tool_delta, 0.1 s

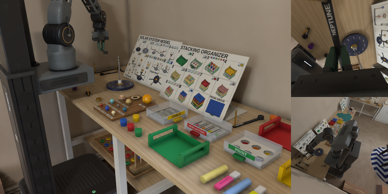R -282 308 1618, 0 100 0, 93 0 36, 12. Base. Camera 1285, -1 37 93, 100 2 0

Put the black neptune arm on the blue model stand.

R489504500500500482488 B500500500
